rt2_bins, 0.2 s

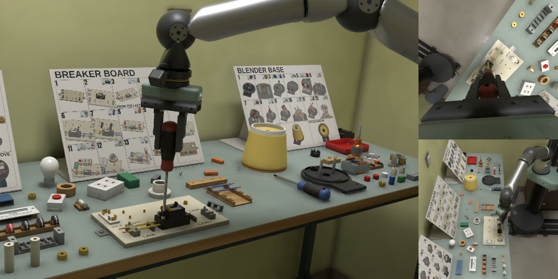R 732 94 196, 0 1 -100, 99 -12 0, 32. Camera 601 1122 500, 5 -96 -27, -99 -7 9

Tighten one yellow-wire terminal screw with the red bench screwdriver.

0 127 127 128 129 128 83 254
